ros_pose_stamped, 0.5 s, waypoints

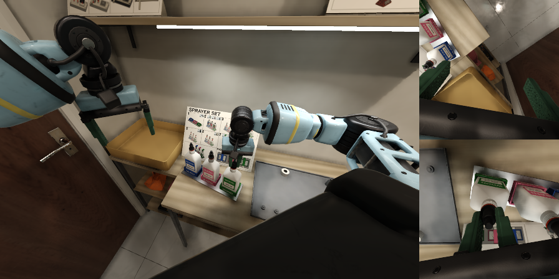R 418 -265 195, 0 0 -100, 46 89 0, 19. L 467 61 405, 0 0 -100, 0 100 0, 110. Base. Camera 109 -32 639, 71 -29 -65, -37 -93 0
right_pose: {position: {x: 0.4184, y: -0.2646, z: 0.1946}, orientation: {x: 0.238, y: 0.971, z: 0.000, w: 0.000}}
right_gripper: {position: 0.0193}
left_pose: {position: {x: 0.4670, y: 0.0610, z: 0.4046}, orientation: {x: -0.001, y: 1.000, z: -0.001, w: 0.001}}
left_gripper: {position: 0.1100}
base: {forward: 0.0000, left: 0.0000, turn_left: 0.000}

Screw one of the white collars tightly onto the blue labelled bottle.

right_pose: {position: {x: 0.4197, y: -0.2641, z: 0.2056}, orientation: {x: 0.237, y: 0.971, z: 0.000, w: 0.001}}
right_gripper: {position: 0.0311}
left_pose: {position: {x: 0.4671, y: 0.0608, z: 0.4046}, orientation: {x: -0.001, y: 1.000, z: -0.001, w: 0.001}}
base: {forward: -0.0001, left: -0.0001, turn_left: 0.000}
